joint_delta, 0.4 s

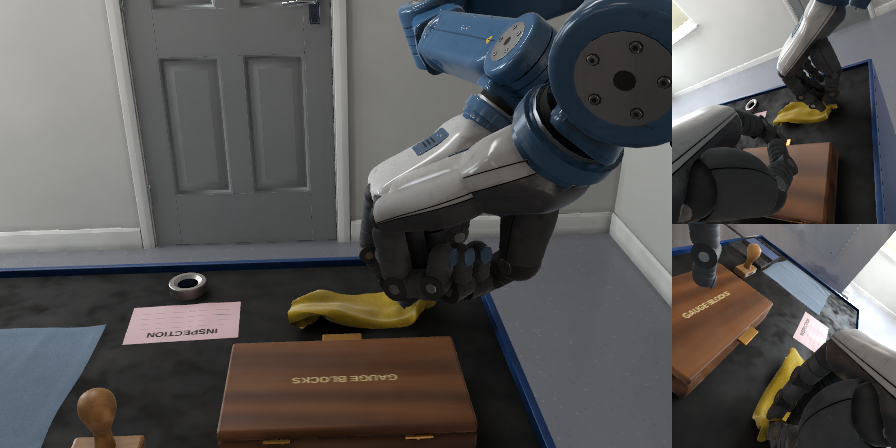R joints 69 14 -87 114 32 -95 91, 602 148 36, 2 6 -100, 100 8 2, 0, tips 22 62 174, 31 80 178, 5 76 176, -17 74 172, -39 76 155. L joints 18 58 -2 119 85 -86 -22, 588 382 130, -1 1 -100, -57 82 1, 0, tips 47 -111 134, 41 -156 172, 8 -57 90, -14 -54 83, -31 -53 77. Torso joints 468. Camera 702 853 453, -1 -90 -43, -100 3 -2

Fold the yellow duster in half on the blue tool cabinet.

R530496536482541493470500t501515494i499486495m500497498l500500500 Lt500500500i500501500m500500500r501500500l500500500
